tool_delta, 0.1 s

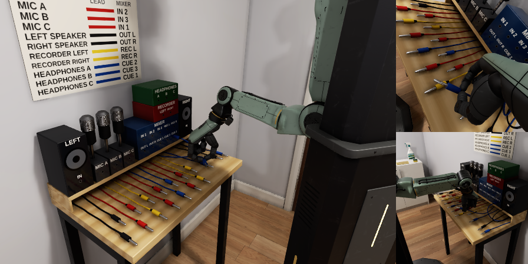R 33 484 855, 17 98 -7, -98 17 6, 0, tips 22 46 128, 26 65 130, 8 54 76, -14 52 68. Base. Camera 539, 1 39 92, 100 -2 0

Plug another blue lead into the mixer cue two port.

R497510491502507529500t501509496i501491495m500500500r500499500 B500500500
